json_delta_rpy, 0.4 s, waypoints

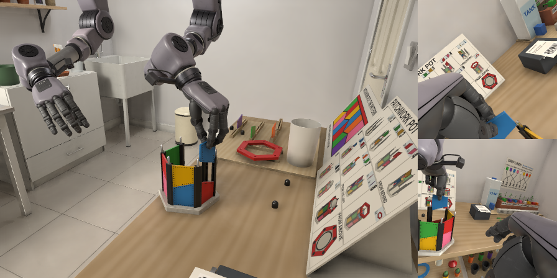R 349 12 182, -16 43 -89, 63 73 24, 96, tips 15 -12 123, 26 105 124, 5 106 125, -16 106 122, -40 102 103. L 302 348 176, 4 9 -100, -22 -97 -9, 0, tips 16 -39 124, 21 -52 126, 5 -54 125, -12 -43 56, -28 -40 51. Base. Camera 830 566 426, -85 -35 -39, -39 92 2

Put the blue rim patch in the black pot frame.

{"right": {"thumb": {"thumb_x": -0.1, "thumb_y": 0.1, "thumb_z": 0.0}, "index": {"index_x": 0.0, "index_y": -0.1, "index_z": 0.0}, "middle": {"middle_x": 0.0, "middle_y": -0.1, "middle_z": 0.0}, "ring": {"ring_x": 0.0, "ring_y": -0.1, "ring_z": 0.0}}, "left": {"position": {"x": -0.4, "y": -0.6, "z": -7.3}, "grip": 0.01, "thumb": {"thumb_x": 3.3, "thumb_y": -16.9, "thumb_z": -6.8}, "index": {"index_x": -1.0, "index_y": 11.7, "index_z": -4.8}, "middle": {"middle_x": 0.0, "middle_y": 5.2, "middle_z": -2.4}, "ring": {"ring_x": 0.1, "ring_y": 0.4, "ring_z": 0.0}, "little": {"little_x": 0.4, "little_y": 0.7, "little_z": 0.6}}, "base": {"forward": -0.1, "left": 0.0, "turn_left": 0.0}}
